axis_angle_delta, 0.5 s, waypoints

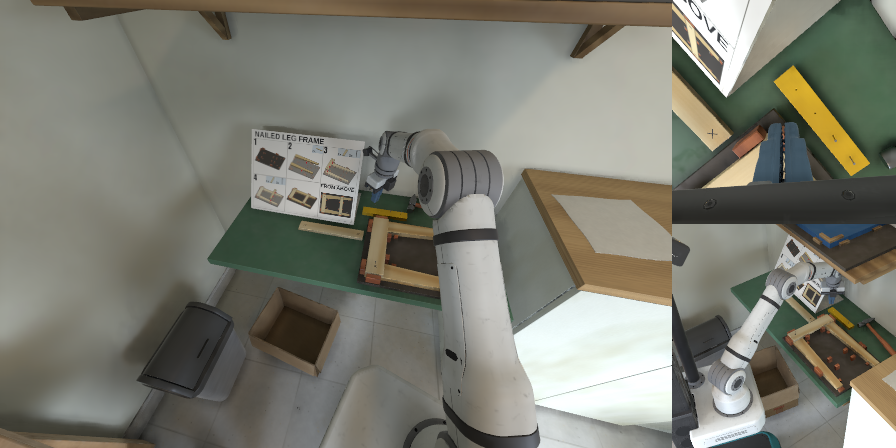R 645 389 928, 4 14 -99, 95 -31 0, 2. Base. Head 29 47. Camera -6 189 1508, 60 33 -73, 49 -87 0

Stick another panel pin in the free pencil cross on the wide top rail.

position: -2.7 -3.2 -0.2; rotation: -0.05 0.03 -1.00 35.3; gripper: 0.0
base: 0.0 0.0 0.0
head: 0.1 0.0
